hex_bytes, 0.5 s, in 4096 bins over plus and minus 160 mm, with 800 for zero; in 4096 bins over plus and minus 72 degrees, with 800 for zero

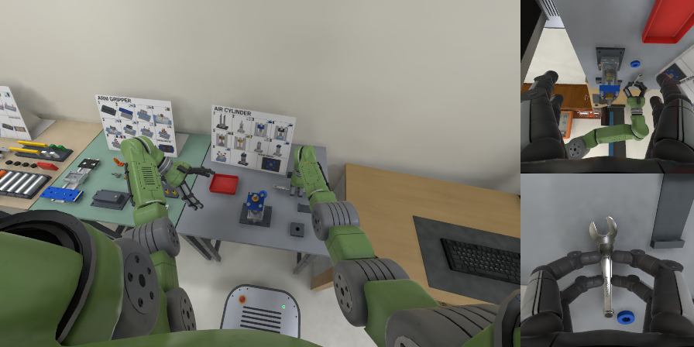R 173 806 480, 0 100 0, -16 0 -99, 10, tips 18 -14 130, 18 12 130, -18 12 130, -18 -12 130. L -217 626 378, 64 76 -10, 15 0 99, 126, tips 18 74 147, 18 -74 147, -18 -74 147, -18 74 147. Base. Camera 827, 0 81 59, 100 0 0

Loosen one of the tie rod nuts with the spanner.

78D83E6CE7FD7F67B2FFF800800800800800800800800800800800800800800800800800800000800800800800800800800800800800800800800800800
